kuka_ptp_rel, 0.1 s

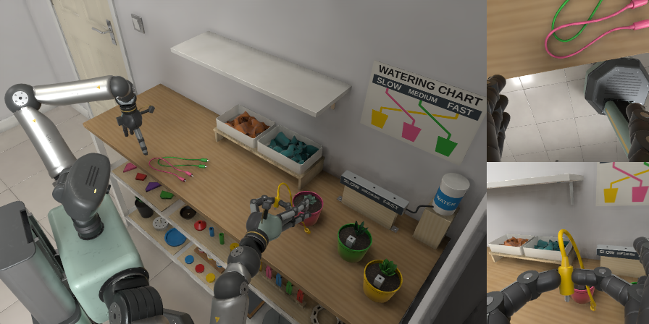R joints 148 89 -109 138 -37 -4 -151, 518 -216 323, 83 55 -11, 55 -83 0, 9, tips 0 -16 129, 23 77 145, 0 11 130, -23 86 142. L joints 17 143 -6 120 -73 51 -153, 327 453 168, 0 0 -100, 0 -100 0, 126, tips 0 76 145, 23 -74 147, 0 -74 147, -23 -74 147. Torso joints 509. Base. Camera 86 -764 1107, 38 63 -68, 85 -53 -3

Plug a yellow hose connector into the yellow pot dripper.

R: PTP_REL {A1 -0.53, A2 0.28, A3 -0.03, A4 -0.34, A5 1.41, A6 2.43, A7 -1.27}
R: GRIP(0.0)
